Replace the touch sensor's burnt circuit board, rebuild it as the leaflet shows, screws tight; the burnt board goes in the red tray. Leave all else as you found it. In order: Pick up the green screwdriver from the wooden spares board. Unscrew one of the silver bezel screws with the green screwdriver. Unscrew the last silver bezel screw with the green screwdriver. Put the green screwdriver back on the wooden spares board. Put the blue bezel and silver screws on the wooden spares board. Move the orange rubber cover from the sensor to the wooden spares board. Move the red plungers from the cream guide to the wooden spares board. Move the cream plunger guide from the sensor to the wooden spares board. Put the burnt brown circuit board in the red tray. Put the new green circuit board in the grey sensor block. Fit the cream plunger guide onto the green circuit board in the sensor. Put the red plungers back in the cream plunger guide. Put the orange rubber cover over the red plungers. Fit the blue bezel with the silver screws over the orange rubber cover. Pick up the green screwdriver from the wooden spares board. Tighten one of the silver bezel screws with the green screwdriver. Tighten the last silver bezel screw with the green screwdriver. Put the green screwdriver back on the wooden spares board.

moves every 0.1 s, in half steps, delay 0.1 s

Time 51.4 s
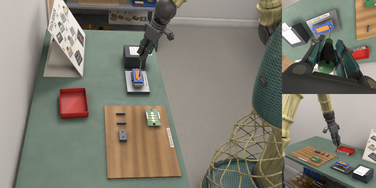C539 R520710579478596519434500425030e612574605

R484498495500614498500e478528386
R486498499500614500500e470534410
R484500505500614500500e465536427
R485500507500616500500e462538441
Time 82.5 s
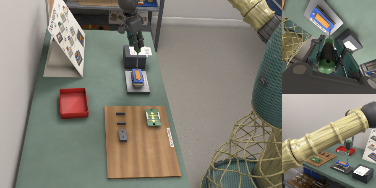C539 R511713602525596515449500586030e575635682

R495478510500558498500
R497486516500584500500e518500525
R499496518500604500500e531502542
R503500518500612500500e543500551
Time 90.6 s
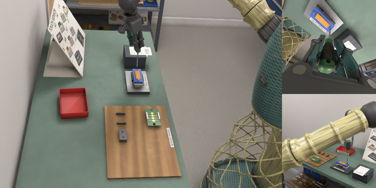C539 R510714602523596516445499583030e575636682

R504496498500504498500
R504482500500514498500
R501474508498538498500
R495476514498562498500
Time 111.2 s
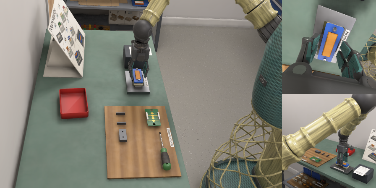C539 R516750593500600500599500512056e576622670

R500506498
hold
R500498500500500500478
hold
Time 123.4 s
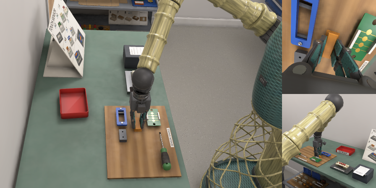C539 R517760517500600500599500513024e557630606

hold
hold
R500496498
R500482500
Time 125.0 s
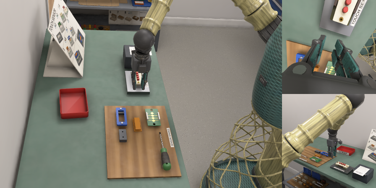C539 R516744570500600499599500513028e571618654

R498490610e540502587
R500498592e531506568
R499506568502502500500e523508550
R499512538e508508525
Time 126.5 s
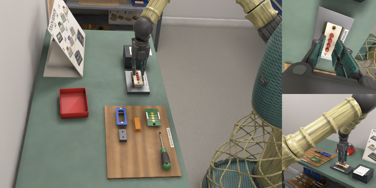C539 R516746593500600500599500512028e577621671

R502524500
R502520500
R502514498
R500506498
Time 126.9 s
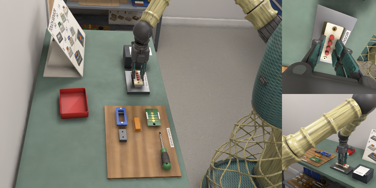C539 R516751593500600500599500512028e576622670

R500500500500502500472
hold
hold
hold
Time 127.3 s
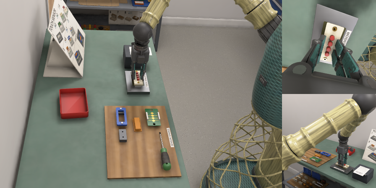C539 R516751593500600500599500511028e576623670

hold
hold
hold
hold
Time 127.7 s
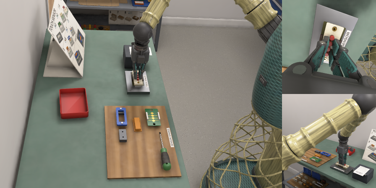C539 R516751593500600500599500511011e576623670

hold
R500496498
R500488498
R501474490
R502464478
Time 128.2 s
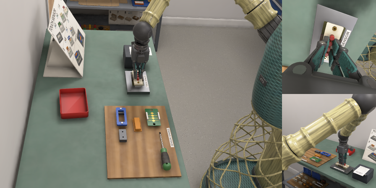C539 R516750593500600500599500511011e576622670

R500468448500498500500e492490473
R497482422
R495496401
R494502389
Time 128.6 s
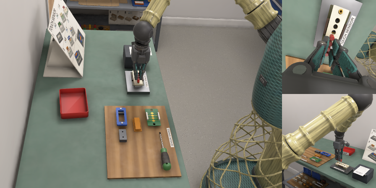C539 R515744577500600501599500512011e572619658

R496504383e462506411
R496506383498498500500e464512413
R496508387e466512411
R497512394e472514414
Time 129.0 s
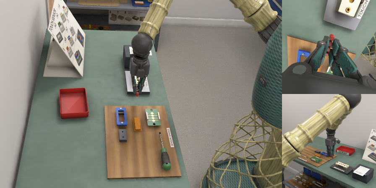C539 R515746552501600500599499513011e565620638

R498522416e477518428
R498528442e479520448
R498526472e486516473
R499522492e493510489
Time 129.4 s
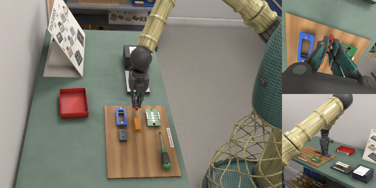C539 R515751538501600500599499513011e561623626

R502514500e496508498
Re498502500
hold
hold
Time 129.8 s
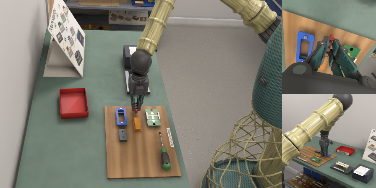C539 R515753538500600500599500513011e560625625

R500500500
hold
R500500500
R502506500
R504514500
R504518500
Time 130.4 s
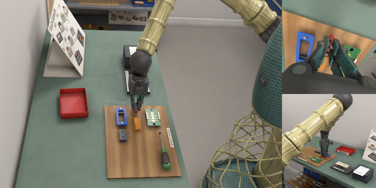C539 R515755538501600500599499513011e559625624

R502518500500502500500
R500516500
R500510498
R500504498
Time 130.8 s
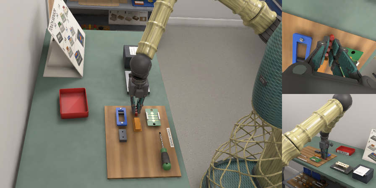C539 R515758538501600500599499512011e558627623

R502500500500500502517
hold
R500500500
hold
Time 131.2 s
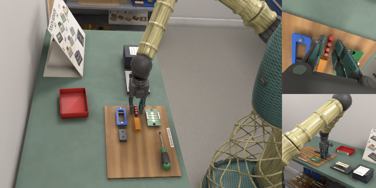C539 R515758538500600500599500512028e559626623

R500498500
R500484502500498500500
R502468506500494500540e507492521
R502458530500476500540
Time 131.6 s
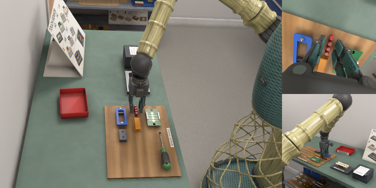C539 R515755538500600500599500514030e560625625

R502456558500452500540
R502470588500430498540
R503486604500416498540e518524622
R504494613500408500530e523532628
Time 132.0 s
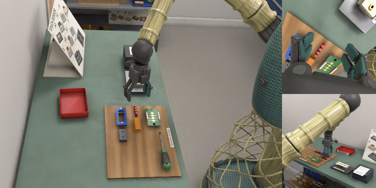C539 R515748556500600499581500559105e563626647

R504494615502406500500e529534626
R504494613502408500500e534536617
R505496609500412500500e540536611
R504502594500422500500e538534593
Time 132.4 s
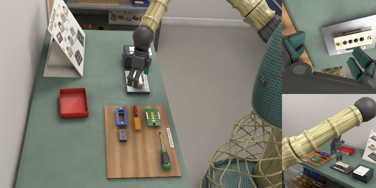C539 R516747581500600499523501597112e571634674

R503512578502436500500e529532570
R503520550502458500500
R502522522502480498500
R502514506
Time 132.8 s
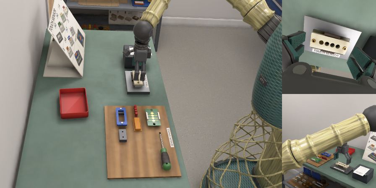C539 R516751593500600499489501599112e575640685

R500506498
R500502498
hold
hold
R500506498
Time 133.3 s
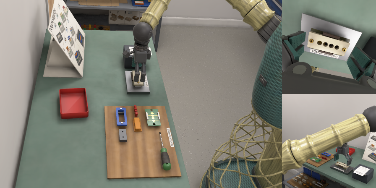C539 R516752593500600500489500599112e574640684

R500514496
R500522496500498500500
R500526498
R500520500
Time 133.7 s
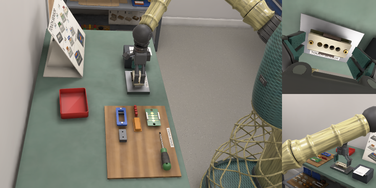C539 R516755593500600500488500599112e573641683

R500512500
R500506498
R500502498500500500488
hold
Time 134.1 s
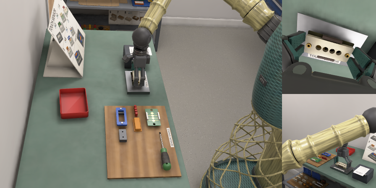C539 R516758593500600500488500599112e572642682

hold
hold
hold
R502494498
R502488498500500500490
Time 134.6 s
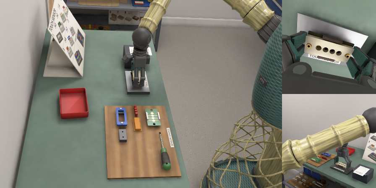C539 R516758593500600500488500599107e572642682

R501474492e506494504
R501464480e502490496
R503466450e490482473
R504474420e474480446
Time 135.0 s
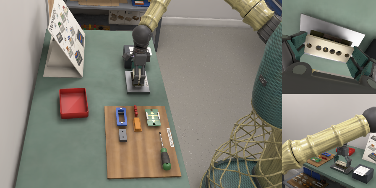C539 R516753592501600500488500599107e573641683

R503488400e461482423
R502498390e456488411
R504502386e456494407
R506504384e460498407
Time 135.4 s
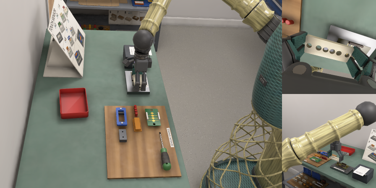C539 R517750571501600501488499599107e565637666

R504502382e465498403
R504502384e469502404
R504502388e472504406
R506502390e476506406
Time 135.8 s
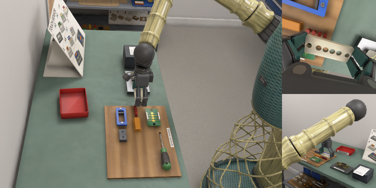C539 R518751542501600501488500599107e556637639

R506502388500500502500e479512404
R504502386
R504504386
R504502384e491516401
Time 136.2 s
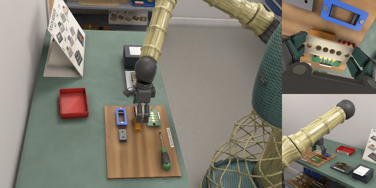C539 R520752521501600501488499599107e553639622

R504504386e493522403
R503508392e496524408
R504518414e497526424
R502528440e498528446
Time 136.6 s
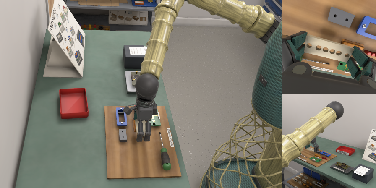C539 R521754493501600501488499599107e551645596

R500526470
R499522492
R498512500
hold
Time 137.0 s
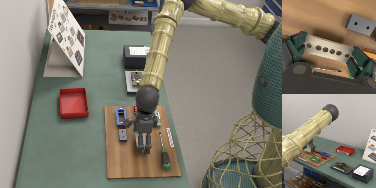C539 R521759487500600500488500599107e551649592

hold
hold
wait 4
R498506500
R496512500
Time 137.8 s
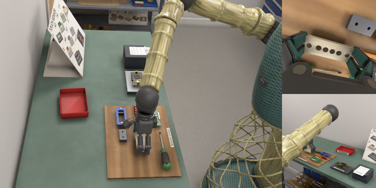C539 R521759487500600500488500599107e551649592

R496518498
R496520498
R498518498
R500510498
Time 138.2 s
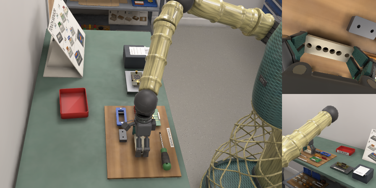C539 R520764487500600501488499599107e550652590

hold
R502500500500500500510
hold
hold
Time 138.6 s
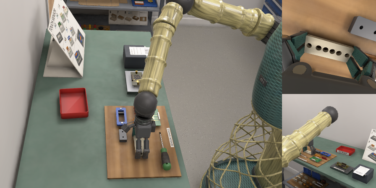C539 R521765487500600500488500599110e550652590

hold
R500496500
R500482500
R500462502500502500500
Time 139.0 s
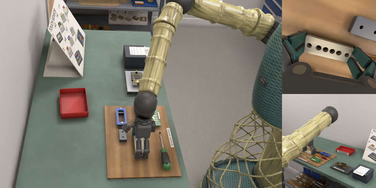C539 R520764487500600501488500599112e550651590

R501440514500506500500e506468526
R500430530500512500460
R498444564500526500500
R498470594500540500500
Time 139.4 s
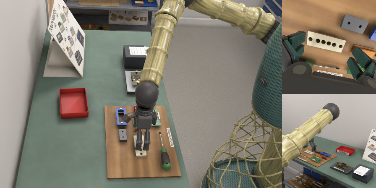C539 R520753490500600500493500600109e552644595

R496486612500548500500e512458591
R496492620500550500500e513464597
R496496622500552498500
R498496622500552498500
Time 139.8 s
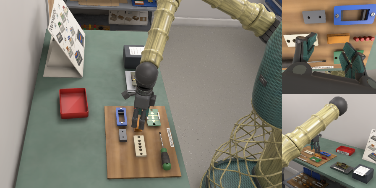C539 R519748517499600500531500595072e556632620

R498494622500552498500e528466588
R496494622502552498500e530472588
R496496622502552498500e532474584
R496496622502552500500e534474583
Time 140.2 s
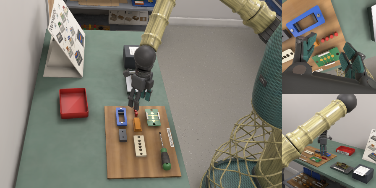C539 R518747544500600499566500575072e562625639

R498494622502552500500
R498494622502550498500
R496496622502552498500e543482577
R496496618502550500500e543488575
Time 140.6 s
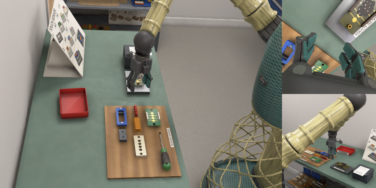C539 R517746567500600499588500548072e569621653

R497502604502544500500
R496508584502536500500
R496514552502522500500
R498514522502510498500
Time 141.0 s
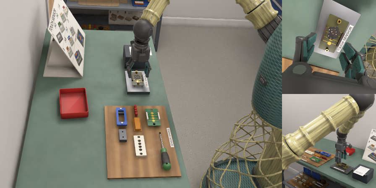C539 R515747590500600499599500516072e577619667

R500508506
R500504500
hold
hold
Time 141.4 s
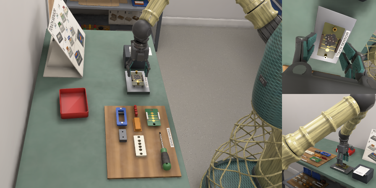C539 R515749593501600500599499512072e577619668

R500500500
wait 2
R502506498
R502514498
R502522498
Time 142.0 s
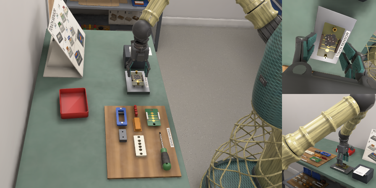C539 R515749593500600500599499512072e577620668

R502524498
R502520498
R502514498e494508502
Re498506504
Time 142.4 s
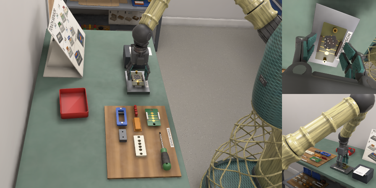C539 R516755593501600500599499512072e574622666

R500500500500500502476
hold
hold
hold
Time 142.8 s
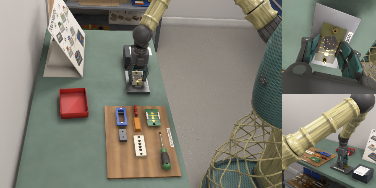C539 R516755593500600500599500512057e574622666

hold
R500494498
R500488498
R496474496
R489462491
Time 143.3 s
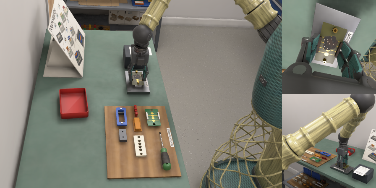C539 R516753593500600500599500512057e575621667

R464462475
R439474458500498500500e474512468
R416488444e455528449
R402498437500496500500e446536434
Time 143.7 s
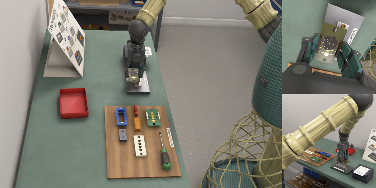C539 R508747588500600500599500513057e573621663

R400502433e445542428
R401502431500496502500
R400502433
R402502435500496504500
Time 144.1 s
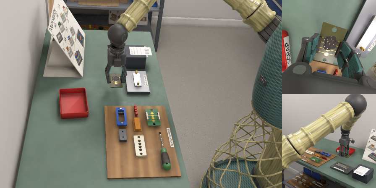C539 R484747571501600500599498516057e559633642

R400502435e457558421
R398502435500496502500
R398502433500496502500
R400502433500496504500
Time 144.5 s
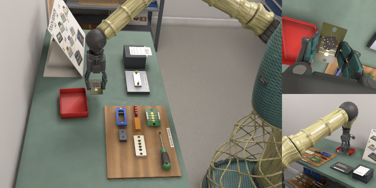C539 R465747559502600500598498518057e552643628

R412508440
R429514453500498504500
R456516471
R479514489
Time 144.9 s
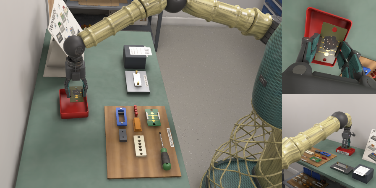C539 R445750544501600500598499520057e545663603

R494508498
R500504500
hold
hold
